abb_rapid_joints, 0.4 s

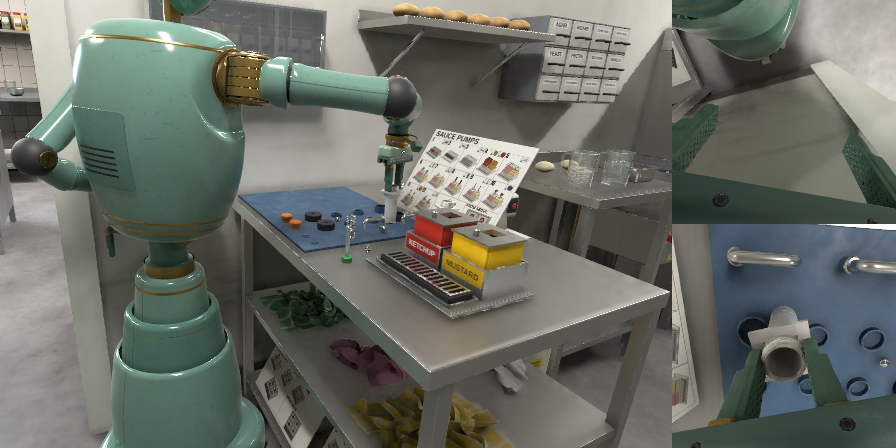R joints 89 62 -95 89 115 -94 -22, 490 -402 961, 0 0 -100, -97 23 0, 34. L joints -50 -6 7 125 25 -81 45, 70 262 711, 1 2 -100, -53 85 1, 110. Torso joints 368. Base. Camera -723 -926 1271, 82 48 -32, 52 -85 5
T_ROB_R: MoveAbsJ [88.6,62.3,-94.6,88.8,115.3,-94.4,-21.5], vmax, fine, tool0;
T_ROB_R: g_MoveTo 33.6;
T_ROB_L: MoveAbsJ [-50.3,-5.9,7.2,124.9,25.0,-80.7,45.2], vmax, fine, tool0;
T_ROB_L: g_MoveTo 110.0;
Set_torso [368.1];
Set_base [0.0,0.0,0.0];

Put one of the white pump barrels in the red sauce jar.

T_ROB_R: MoveAbsJ [94.9,65.0,-93.4,91.6,122.0,-103.6,-17.8], vmax, fine, tool0;
T_ROB_R: g_MoveTo 0.0;
T_ROB_L: MoveAbsJ [-50.4,-5.9,7.2,124.9,24.9,-80.6,45.1], vmax, fine, tool0;
Set_base [0.1,0.1,0.0];
